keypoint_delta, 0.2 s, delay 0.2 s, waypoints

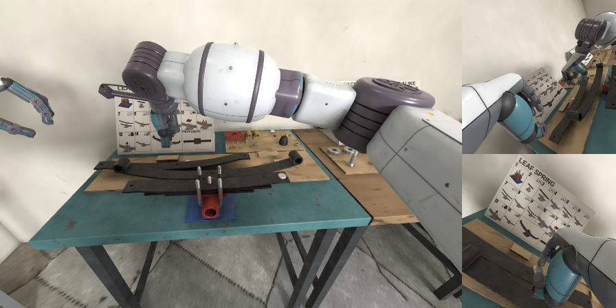R -195 265 509, 0 100 0, -8 0 100, 5, tips 24 38 133, 27 74 136, 9 54 84. L -504 172 433, 38 89 24, -52 42 -74, 26, tips 21 -35 153, 30 -81 154, 6 -81 154. Base. Head -4 31. Camera 404, 0 52 86, 100 0 0

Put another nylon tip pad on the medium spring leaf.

R447505402500501505500501495t501504499i501496498m500500501 L500500499497501498502497504t500500500i500500500m500499500 B500500500
